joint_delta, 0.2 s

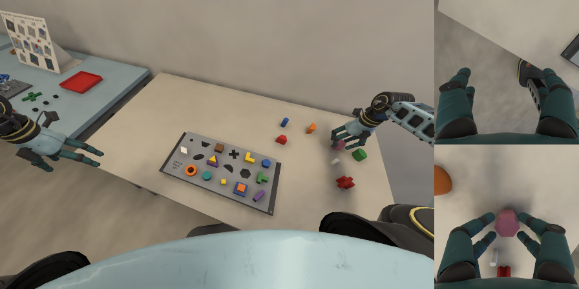R joints 56 82 -70 70 -89 75 -82, 411 -597 32, 0 0 -100, -36 -93 0, 36, tips 19 -26 131, 19 26 131, -19 26 131, -19 -27 131. L joints 87 91 -83 118 -88 94 -63, 377 398 165, 0 0 -100, 0 -100 0, 112, tips 19 66 131, 19 -66 131, -19 -66 131, -19 66 131. Torso joints 729. Base. Camera 122 -9 561, 55 -7 -83, -13 -99 0

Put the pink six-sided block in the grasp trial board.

R500500500500500500500483t500512500i500489500m500488500r500512500 B500500500
